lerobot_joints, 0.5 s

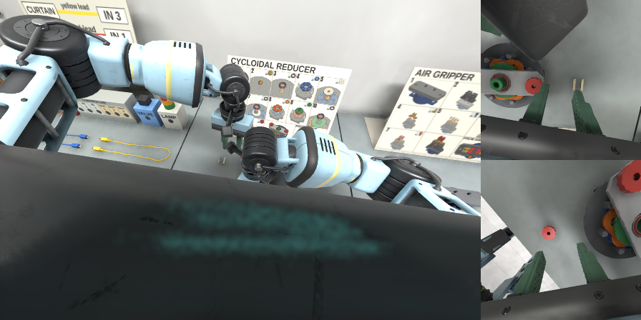R joints 65 13 -81 113 -120 100 26, 292 17 937, 2 5 -100, 93 -36 0, 48. L joints 102 23 -109 97 -80 77 -121, 407 95 978, -15 3 -99, 19 98 0, 35. Torso joints 519. Base. Camera 77 12 1430, 53 9 -84, 17 -99 0
{"right_j1.pos": 65.2, "right_j2.pos": 12.7, "right_j3.pos": -80.9, "right_j4.pos": 113.3, "right_j5.pos": -119.7, "right_j6.pos": 100.2, "right_j7.pos": 25.8, "right_grip.pos": 43, "left_j1.pos": 101.7, "left_j2.pos": 23.5, "left_j3.pos": -109.3, "left_j4.pos": 96.6, "left_j5.pos": -79.7, "left_j6.pos": 76.6, "left_j7.pos": -120.7, "left_grip.pos": 32, "t1.pos": 519.2, "forward.pos": 0.0, "left.pos": 0.0, "turn_left.pos": 0.0}

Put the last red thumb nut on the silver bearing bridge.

{"right_j1.pos": 63.6, "right_j2.pos": 7.6, "right_j3.pos": -85.8, "right_j4.pos": 106.7, "right_j5.pos": -122.0, "right_j6.pos": 98.7, "right_j7.pos": 22.7, "right_grip.pos": 43, "left_j1.pos": 100.8, "left_j2.pos": 27.4, "left_j3.pos": -108.6, "left_j4.pos": 95.7, "left_j5.pos": -75.8, "left_j6.pos": 75.8, "left_j7.pos": -105.8, "left_grip.pos": 32, "t1.pos": 519.2, "forward.pos": 0.0, "left.pos": 0.0, "turn_left.pos": 0.0}
